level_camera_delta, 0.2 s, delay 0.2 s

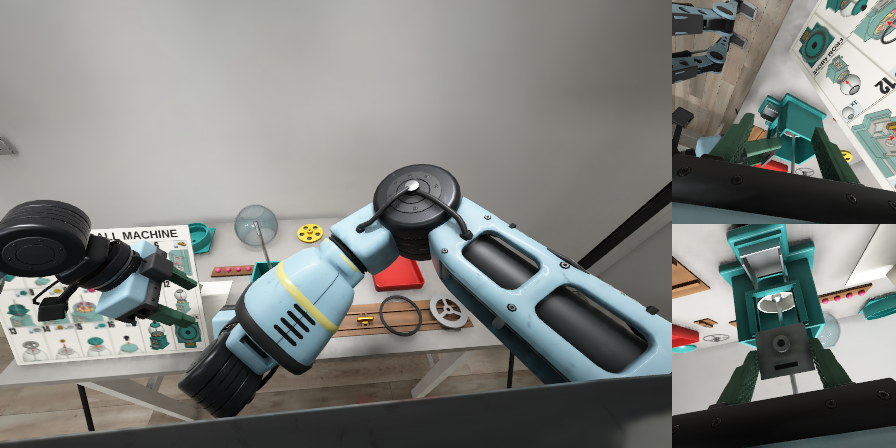R -148 435 250, -6 57 82, -100 0 -7, 59. L -275 383 211, 31 94 13, -38 0 92, 69. Base. Camera 577, 0 67 74, 100 0 0

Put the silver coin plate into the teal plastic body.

R500504501500500500486 L500500500 B500500500
